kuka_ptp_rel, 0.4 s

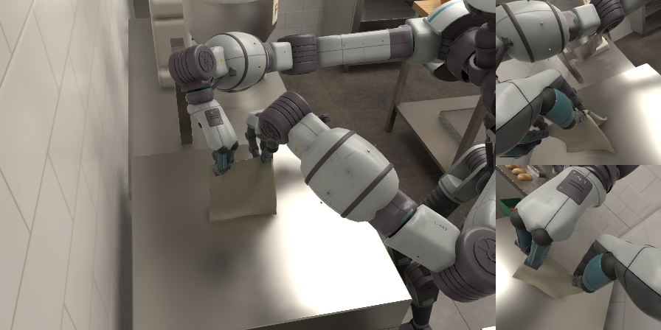R joints 106 8 -59 56 -84 92 124, 818 109 1172, 2 -5 -100, -25 97 -5, 0, tips 21 45 154, 26 64 155, 7 60 154. L joints 100 45 -62 100 102 -71 -23, 709 80 1172, 1 -10 -99, -25 96 -10, 0, tips 21 -45 153, 31 -62 154, 6 -61 154. Torso joints 487. Camera 923 930 1917, -15 -73 -67, -98 19 1

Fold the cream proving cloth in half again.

R: PTP_REL {A1 0.58, A2 1.00, A3 0.26, A4 0.73, A5 0.31, A6 1.00, A7 0.22}
R: GRIP(0.5)
L: PTP_REL {A1 1.31, A2 -0.82, A3 -0.60, A4 -0.01, A5 0.23, A6 0.60, A7 1.05}
